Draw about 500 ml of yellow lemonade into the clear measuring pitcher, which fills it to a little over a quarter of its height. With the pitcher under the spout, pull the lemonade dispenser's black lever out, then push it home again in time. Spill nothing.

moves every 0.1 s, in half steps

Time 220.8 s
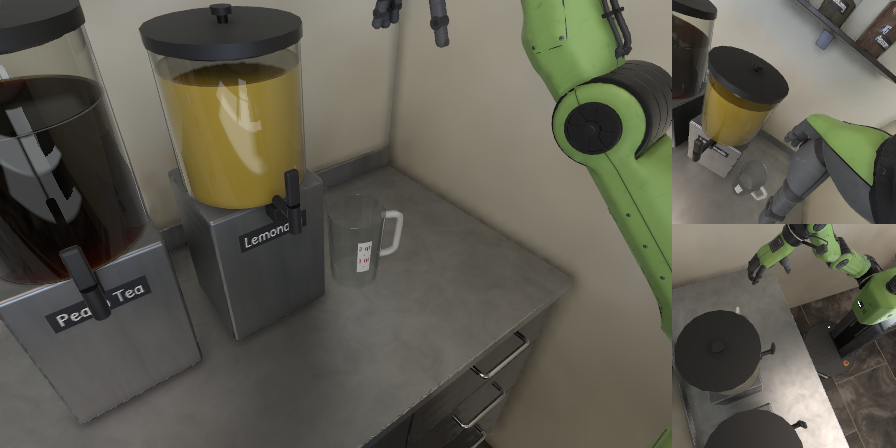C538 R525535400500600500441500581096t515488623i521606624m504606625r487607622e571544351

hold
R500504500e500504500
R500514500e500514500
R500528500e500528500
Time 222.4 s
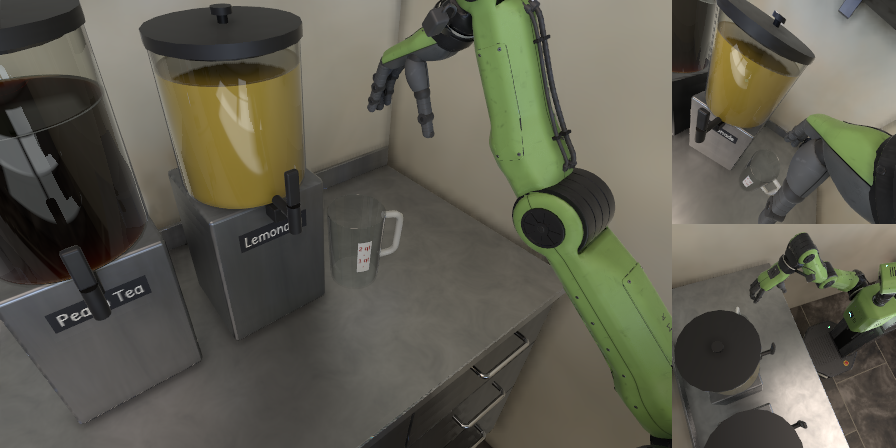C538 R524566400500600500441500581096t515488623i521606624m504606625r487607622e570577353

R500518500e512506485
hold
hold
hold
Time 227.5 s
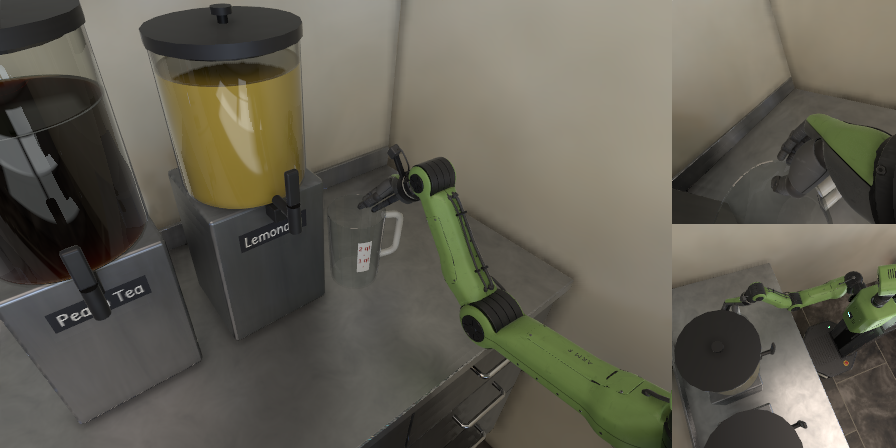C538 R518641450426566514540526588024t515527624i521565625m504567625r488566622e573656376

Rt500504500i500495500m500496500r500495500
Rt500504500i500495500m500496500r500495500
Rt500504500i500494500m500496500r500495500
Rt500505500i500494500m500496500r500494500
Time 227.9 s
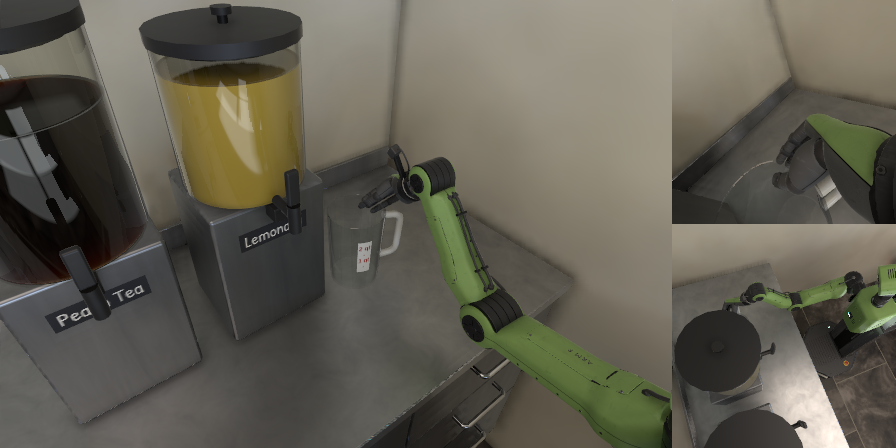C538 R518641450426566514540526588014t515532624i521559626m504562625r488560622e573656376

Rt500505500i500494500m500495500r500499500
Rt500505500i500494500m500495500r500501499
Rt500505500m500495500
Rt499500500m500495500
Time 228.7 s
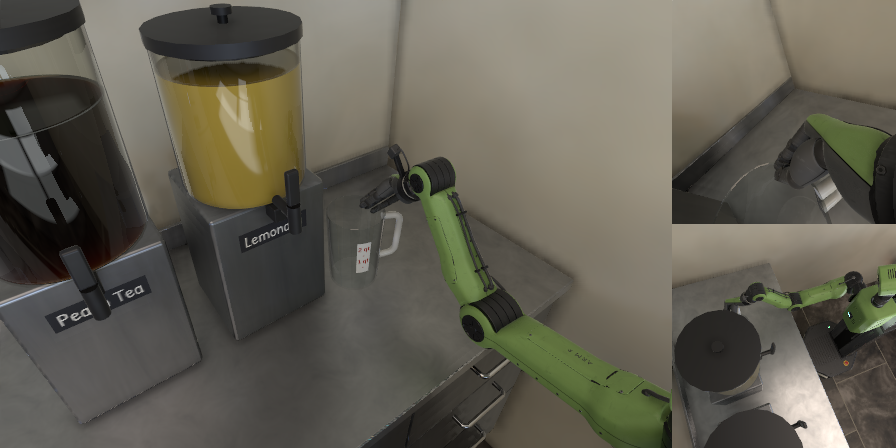C538 R518641450426566514540526588000t514539624i521550625m504554625r487558621e573656376

R500480500500498500500t507541476
R500468500i497475486m501488493
R499464498
R501466497i497476487
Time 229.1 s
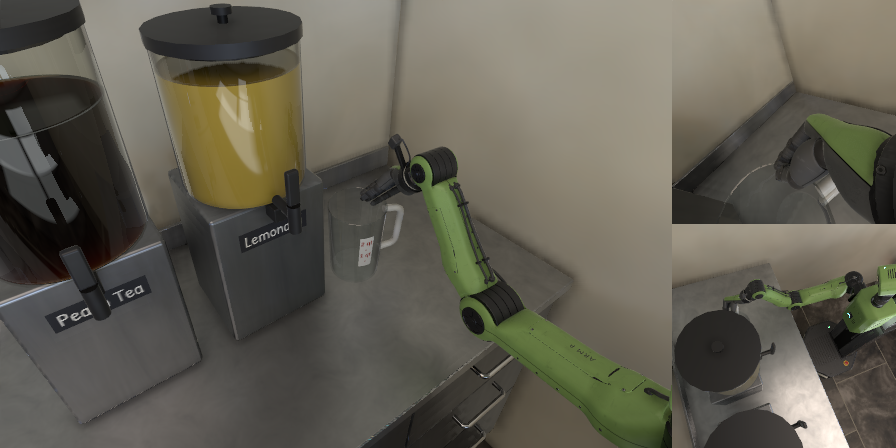C538 R518635450426566514539525588000t513539624i521549625m504555625r488558621e572651377

R501470497
hold
R499492498
hold
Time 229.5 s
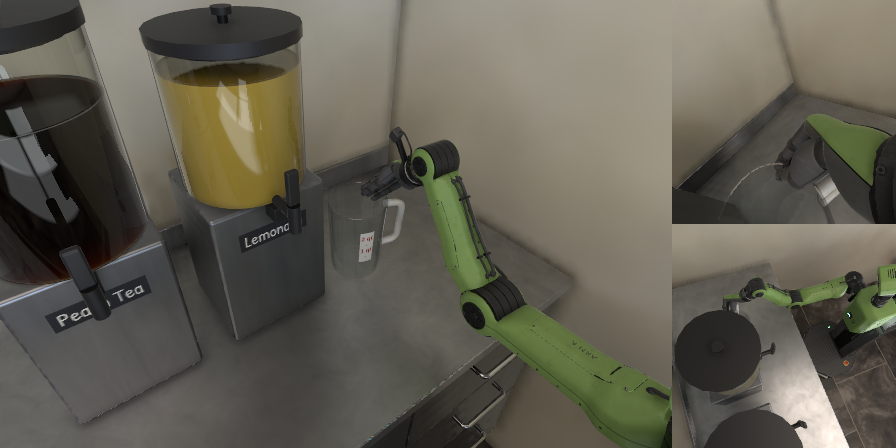C538 R518632450426566514539525588000t513539624i521549625m503555625r488558621e572648377

hold
Rt509540477
hold
hold
R498498497
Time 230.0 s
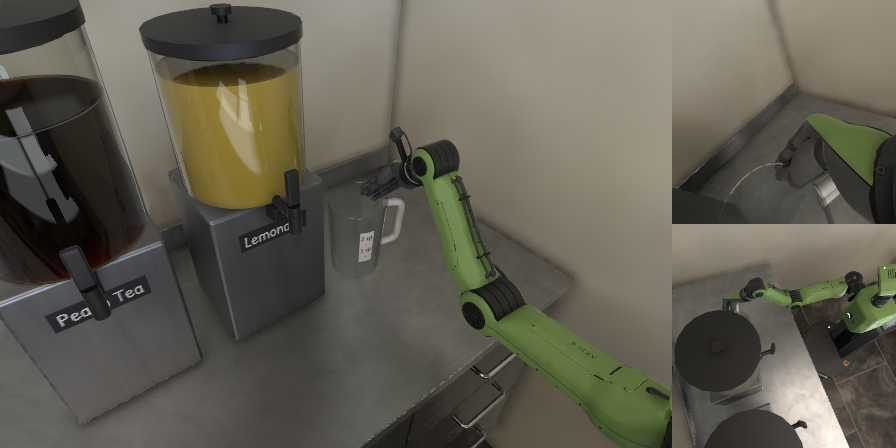C538 R518632450426566514539525588000t513539624i521549625m503555625r488558620e572648377

hold
Rt510540476r500497499
hold
R501498497
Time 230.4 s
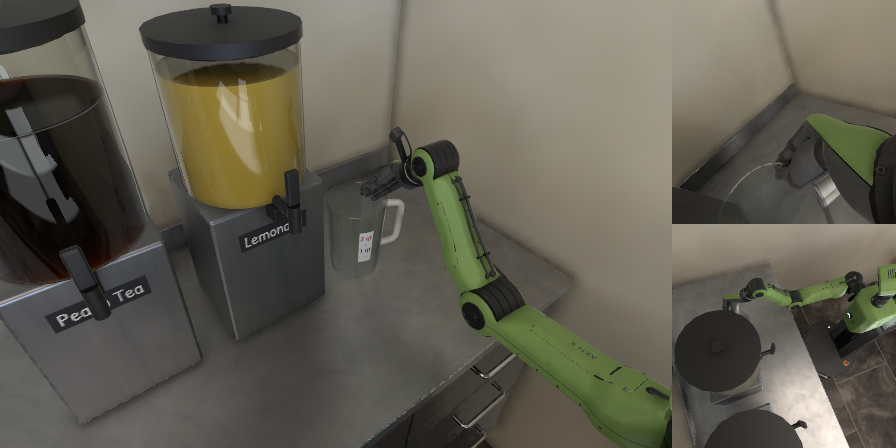C538 R518632450426566513539525589000t514539624i521549625m503555625r488558620e572648377

R512496490499500498500
R525496479499502498500
R532496465499502498500
R530496451501498497500
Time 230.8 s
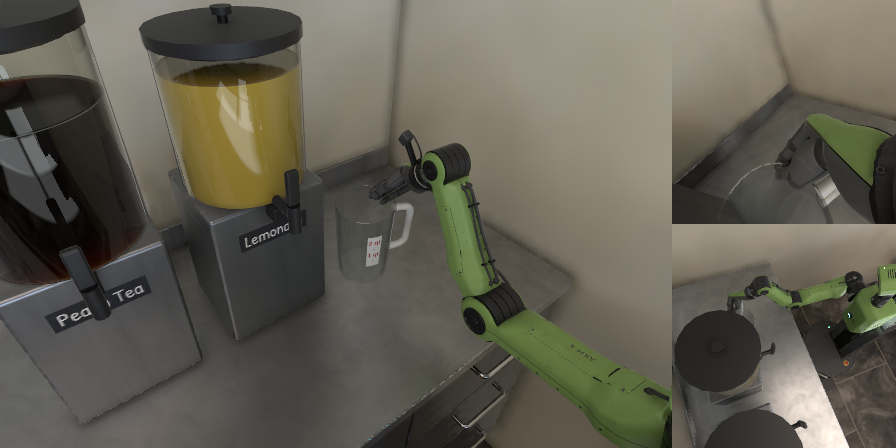C538 R523632446427567514540525588000t514539624i521549625m503555625r488558620e573652377

R518496433502492496500
R504496418505488497500
R483496408507482500500
R465496406508476502500
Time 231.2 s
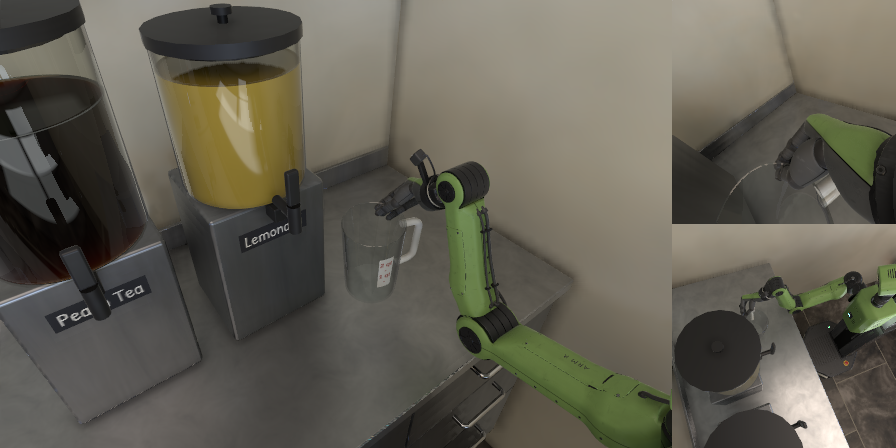C538 R524632427427567511531519593000t514539624i521549625m503555625r488557620e571661374

R448496410507474503500
R437498415503474505500
R428498420501474504500t511540476i497475486r500497499
R426500424498474504500
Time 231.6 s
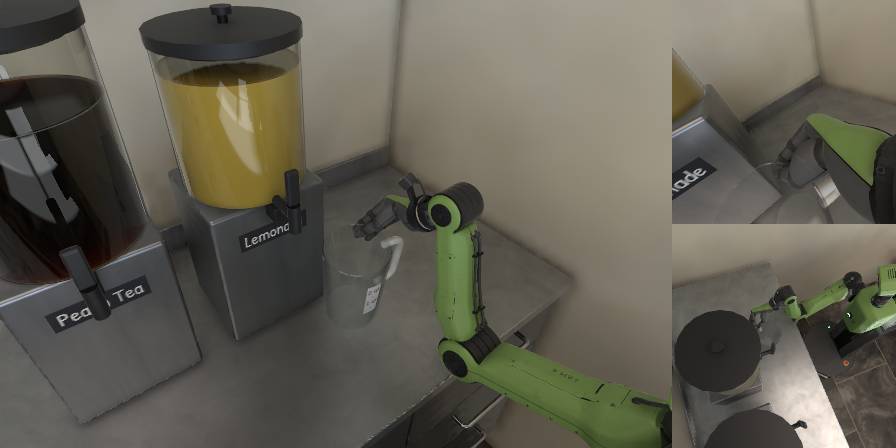C538 R511631410424565498512517598000t514539624i521549625m503555625r488557620e562665365

R424502428493476504500
R421504430491478504500
R418504434489478502500
R419504436488480500500
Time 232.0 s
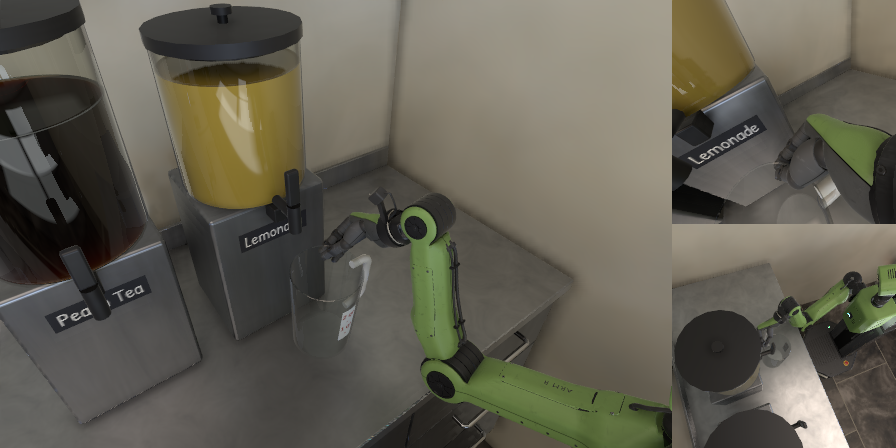C538 R496632397424563484498522597000t514539624i521549625m503555625r488557620e552664355

R425508437486482497500
R438510442488484496500
R478504474494492499500
R518498510503502501500
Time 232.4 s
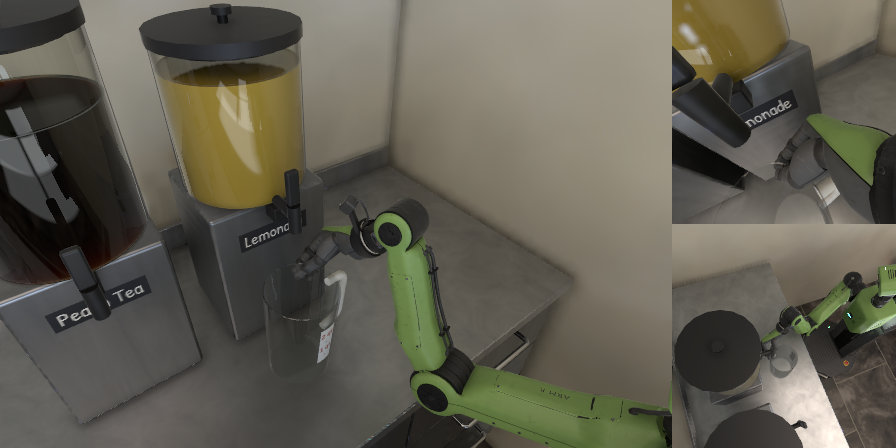C538 R485634386427563473489528595000t514539624i521549625m503555625r488557620e546662348

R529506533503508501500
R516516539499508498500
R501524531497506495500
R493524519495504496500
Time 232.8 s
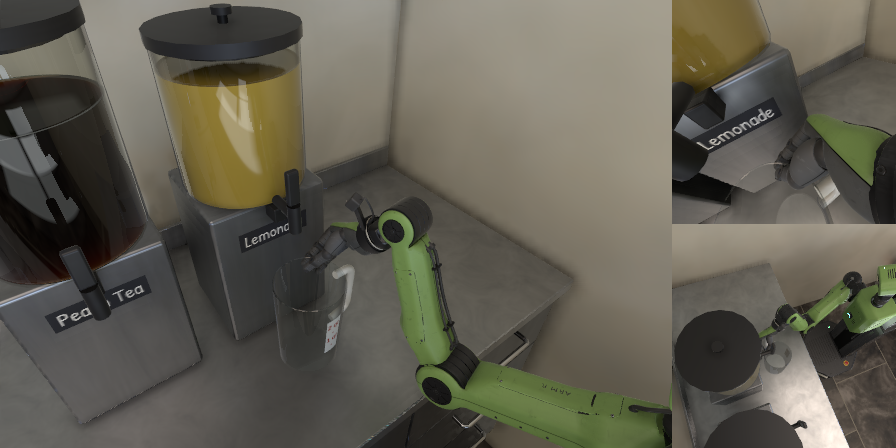C538 R487638394427564476494529596000t514539624i521549625m503555625r488557620e549663352

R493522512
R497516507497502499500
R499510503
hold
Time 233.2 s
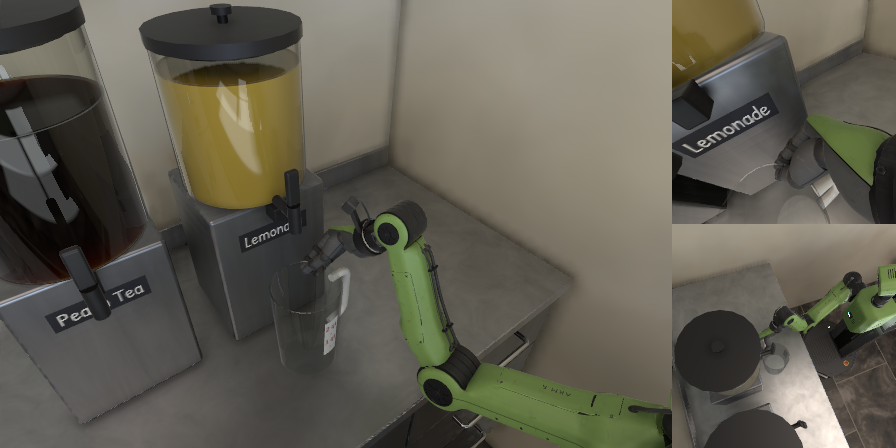C538 R487641395427564476495530595000t514539624i521549625m503555625r488555620e550665352

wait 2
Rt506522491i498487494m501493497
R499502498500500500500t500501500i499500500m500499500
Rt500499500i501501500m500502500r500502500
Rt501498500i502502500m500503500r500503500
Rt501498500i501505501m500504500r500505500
